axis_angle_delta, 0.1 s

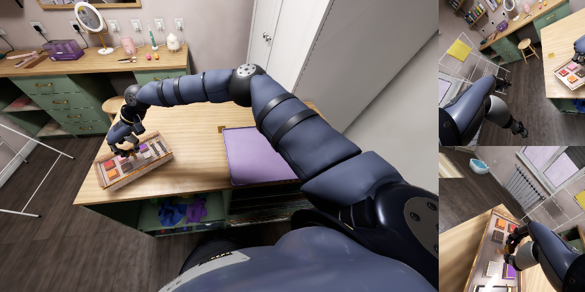R 546 154 87, 2 2 -100, -1 100 2, 18, tips 15 29 124, 25 62 125, 6 62 125, -10 43 56, -22 42 51. L 380 421 309, 1 0 -100, -97 -26 0, 96, tips 15 12 123, 21 -106 124, 4 -106 125, -13 -107 122, -28 -104 102. Camera 119 -27 532, 58 -23 -78, -37 -93 0

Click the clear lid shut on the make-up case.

right position: 0.6 0.0 -0.4; rotation: -0.66 0.75 0.00 1.1; gripper: 0.3; thumb: 0.2 1.7 -0.5; index: -0.3 -0.9 -0.3; middle: 0.0 -0.8 -0.3; ring: 0.0 -0.1 0.0; little: 0.1 -0.1 0.1
left position: 0.1 -0.1 0.0; rotation: 0.49 0.84 -0.24 0.1
